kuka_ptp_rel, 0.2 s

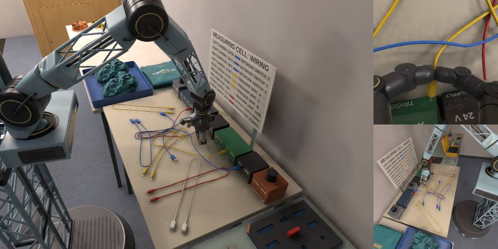R joints 9 53 21 103 -26 27 -61, 712 107 35, 1 9 -100, 2 100 9, 0, tips 0 -13 158, 30 108 170, 0 7 160, -30 98 174. Torso joints 606. Base. Camera 413 -843 909, 19 76 -62, 97 -23 1

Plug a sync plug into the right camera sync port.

PTP_REL {A1 1.76, A2 -1.00, A3 2.43, A4 0.21, A5 0.55, A6 1.99, A7 -2.35}
SET_index({index_x 0.0, index_y -4.6, index_z 2.0})
SET_middle({middle_x 0.0, middle_y -0.7, middle_z -1.2})
